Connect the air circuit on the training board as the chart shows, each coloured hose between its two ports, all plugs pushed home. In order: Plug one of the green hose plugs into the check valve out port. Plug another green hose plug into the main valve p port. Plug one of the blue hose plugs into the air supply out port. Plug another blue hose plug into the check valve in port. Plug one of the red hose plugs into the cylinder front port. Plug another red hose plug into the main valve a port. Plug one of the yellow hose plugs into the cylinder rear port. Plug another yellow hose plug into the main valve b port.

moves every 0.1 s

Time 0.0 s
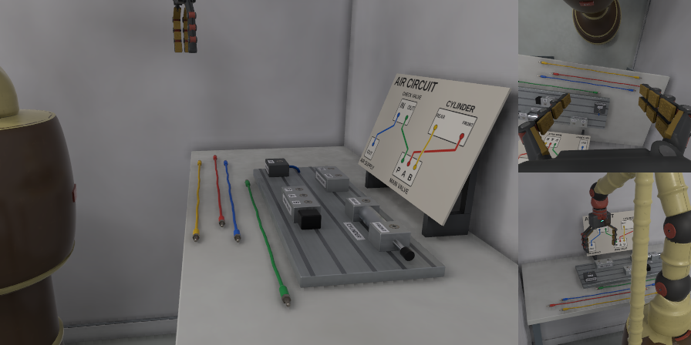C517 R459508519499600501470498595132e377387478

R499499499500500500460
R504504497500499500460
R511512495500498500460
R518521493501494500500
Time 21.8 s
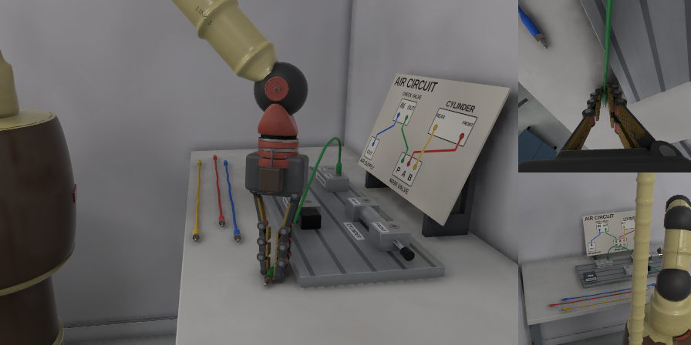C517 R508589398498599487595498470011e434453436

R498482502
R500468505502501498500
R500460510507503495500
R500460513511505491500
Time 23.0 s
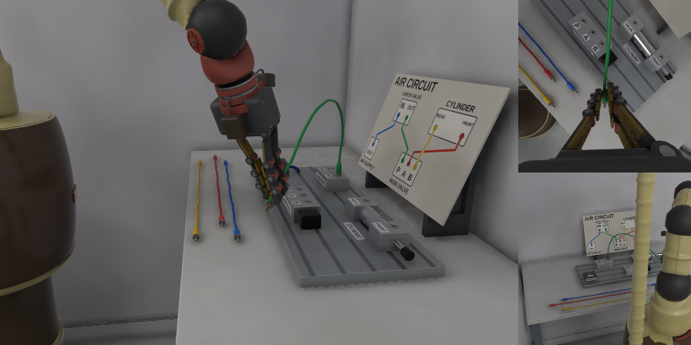C517 R508563418533591525583484447011e413432437

R499493531516507487500
R500494531516507487500
R500495531516507487500
R500496530516507488500
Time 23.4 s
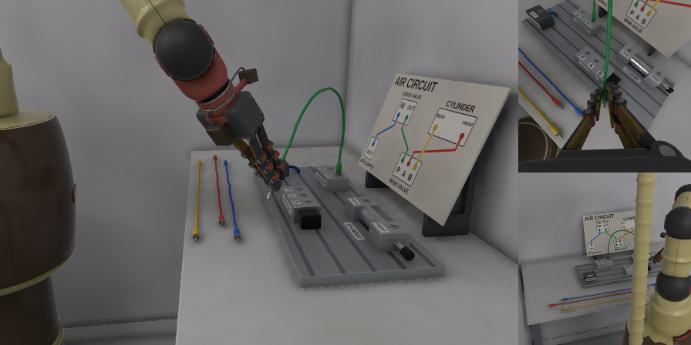C517 R508561429549579537576483437011e407435439

R500497531516507488500
R501497531516507487500
R502497531516507487500
R504497531515507487500
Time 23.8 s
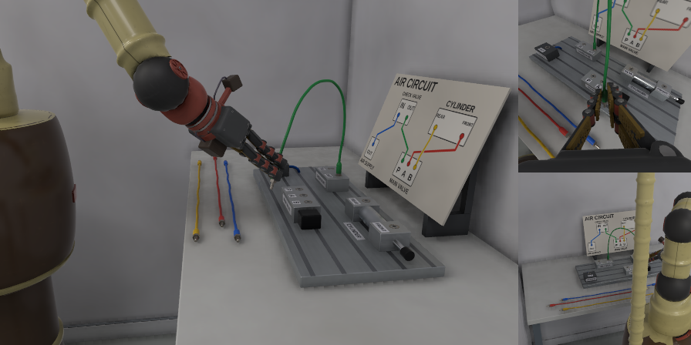C517 R509560442566558548565486426011e403441441

R505497531515507487500
R506498531516508487500
R508498530516508487500
R513502530514507489500
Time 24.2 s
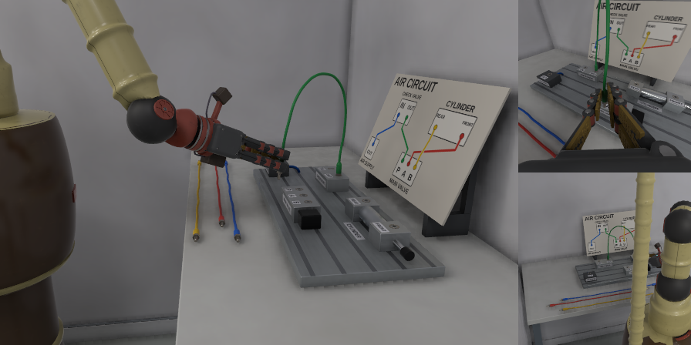C517 R512560455579535550555493417011e403450445

R522506529511506490500
R525513525508504493500
R521517517
R512515509
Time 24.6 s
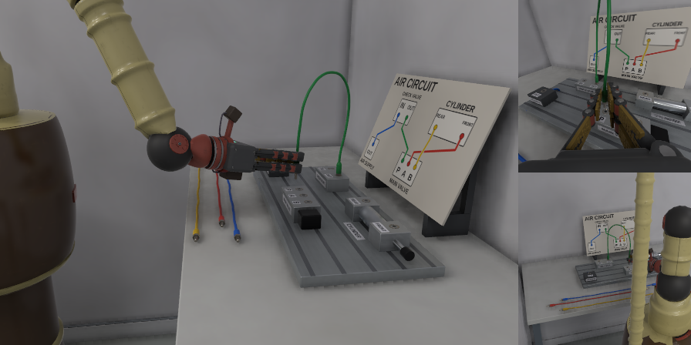C517 R522565464585522549550497414011e410461448

R504507504
hold
hold
hold
